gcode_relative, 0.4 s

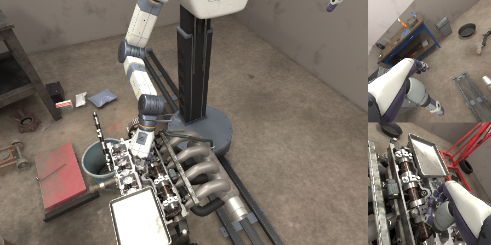R 431 -479 740, 0 0 -100, 68 -73 0, 0, tips 17 35 106, 19 56 108, 7 45 63, -10 41 57, -22 42 52. L 625 -13 1258, 0 0 -100, -100 0 0, 96, tips 15 12 123, 21 -106 124, 4 -106 125, -13 -107 122, -28 -104 102. Base. Camera 920 -563 1474, -61 29 -74, 44 90 -1

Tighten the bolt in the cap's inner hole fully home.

T1 G91 G1 X2.7 Y1.0 Z-0.9 A0.3 B0.0 C37.5 S5.7
T1 M100 (thumb) -0.3 -3.3 0.2
T1 M100 (index) -0.4 3.6 0.0
